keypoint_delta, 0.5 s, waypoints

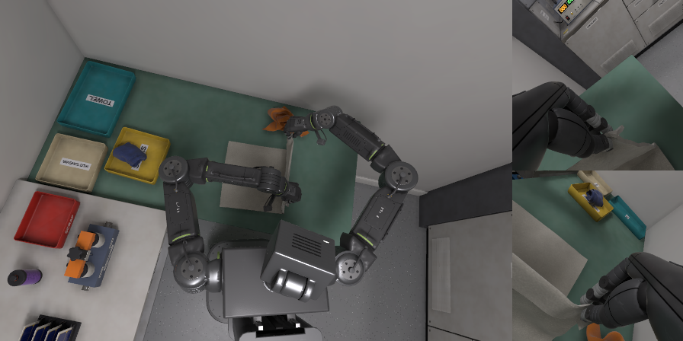R 248 1028 475, 0 100 0, -98 0 17, 0, tips 14 30 106, 22 40 105, 7 42 108, -11 38 102, -24 40 92. L 229 1023 218, 0 100 0, -100 0 7, 0, tips 12 -30 106, 20 -41 105, 5 -43 106, -11 -39 103, -23 -40 92. Base. Camera 1213, 10 95 30, 99 -11 0

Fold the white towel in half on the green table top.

R410530500500500500500500500t502527489i494490496m497490495r500501500l500501500 L410540510500500500500500500t504474489i496513494m500507497r500501499l500499500 B500500500
